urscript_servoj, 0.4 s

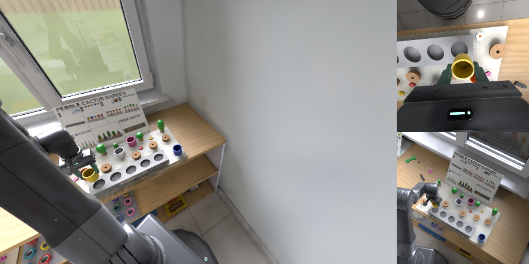R joints 1 34 100 0 45 21, 485 -71 108, 0 0 -100, 37 93 0, 49. Torso joints 405. Base. Camera -120 -67 702, 43 -59 -68, -81 -59 0
servoj([0.0141, 0.6003, 1.7428, 0.0013, 0.7939, 0.3694])
rq_move(142)
set_torso([0.405])
set_base([0.000, 0.000, 0.0000])

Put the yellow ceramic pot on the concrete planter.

servoj([0.0078, 0.6093, 1.8276, 0.0026, 0.7039, 0.3754])
rq_move(165)
